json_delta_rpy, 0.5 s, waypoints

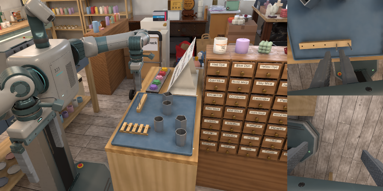R 306 -472 238, 0 0 -100, 0 -100 0, 128. L 449 179 140, 0 1 -100, 2 -100 -1, 20. Camera 702 -872 715, -18 85 -50, 98 18 -6

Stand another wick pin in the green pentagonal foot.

{"right": {"position": {"x": 0.1, "y": 0.4, "z": 0.1}, "rotation": {"roll": -0.1, "pitch": 0.0, "yaw": 0.1}}, "left": {"position": {"x": 2.2, "y": -3.1, "z": -50.8}, "rotation": {"roll": -0.3, "pitch": 0.3, "yaw": 0.0}}}
